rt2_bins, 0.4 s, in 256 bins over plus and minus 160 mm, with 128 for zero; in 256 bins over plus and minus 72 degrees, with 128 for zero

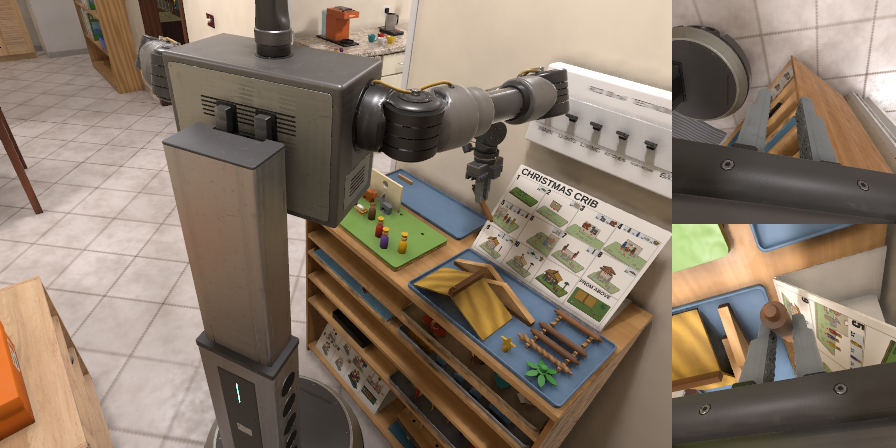R 566 -385 183, -5 -15 -99, 88 -48 3, 16. L 421 380 134, 0 0 -100, 100 -4 0, 25. Base. Camera -609 -432 862, 73 33 -59, 43 -90 4

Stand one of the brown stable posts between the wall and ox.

0 163 210 153 146 119 127 255 128 128 128 128 128 128 198 128 128 128
